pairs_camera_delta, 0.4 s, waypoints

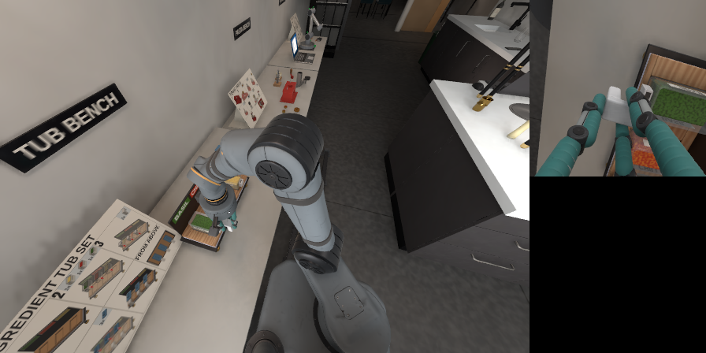R -134 175 655, 0 61 79, -75 53 -40, 32. Base. Camera 779, 0 -61 -79

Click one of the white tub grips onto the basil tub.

position x=-4 y=+9 z=+0 rotation rx=-0.4 ry=-0.3 rz=-0.2 grip=-10 | base forward=-1 left=+0 turn_left=+0.0
